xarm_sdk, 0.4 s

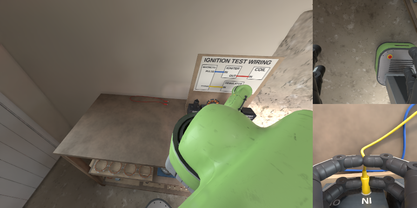R 55 -764 32, -6 10 -99, 84 54 0, 0, tips 18 -9 127, 18 5 126, -18 12 128, -18 -11 128. L 429 364 -21, 0 0 -100, 0 -100 0, 126, tips 18 74 147, 18 -74 147, -18 -74 147, -18 74 147. Base. Head -48 42. Camera 87 -64 662, 50 -55 -67, -74 -67 0
right.set_servo_cartesian([55.1, -764.4, 31.6, 180.0, -6.6, 122.5])
right.set_gripper_position(0)
right.move_thumb(18.4, -8.8, 127.1)
right.move_index(18.4, 4.9, 125.6)
right.move_middle(-18.4, 11.8, 128.4)
right.move_ring(-18.4, -11.3, 127.8)
left.set_servo_cartesian([429.1, 364.5, -21.5, -179.9, 0.1, 0.0])
left.set_gripper_position(850)
left.move_thumb(18.4, 74.0, 146.6)
left.move_index(18.4, -74.1, 146.5)
left.move_middle(-18.4, -74.1, 146.5)
left.move_ring(-18.4, 74.1, 146.5)
base.move(0.0, 0.0, 0.0)
head.move(-48.1, 42.0)

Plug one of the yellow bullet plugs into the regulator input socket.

right.set_servo_cartesian([55.1, -764.4, 31.4, 179.9, -6.6, 122.5])
right.set_gripper_position(138)
right.move_thumb(18.4, -17.8, 130.7)
right.move_index(18.4, 18.5, 130.4)
right.move_middle(-18.4, 20.8, 130.8)
right.move_ring(-18.4, -19.4, 130.8)
left.set_servo_cartesian([429.0, 364.3, -21.4, -179.9, 0.1, 0.0])
head.move(-48.0, 42.0)
